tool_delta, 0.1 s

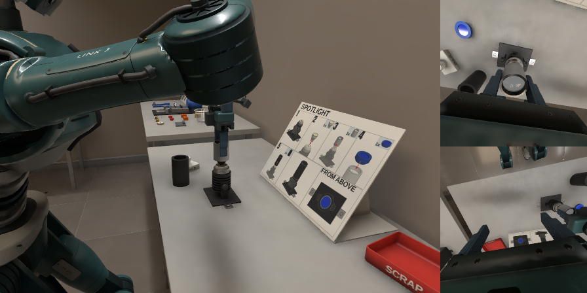R -7 88 577, 0 100 0, -33 0 94, 110. L 3 265 808, 0 100 0, 26 0 -97, 47. Base. Camera 419, 0 30 95, 100 0 0

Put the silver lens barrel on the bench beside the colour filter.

L500500494500500500494 B500500500
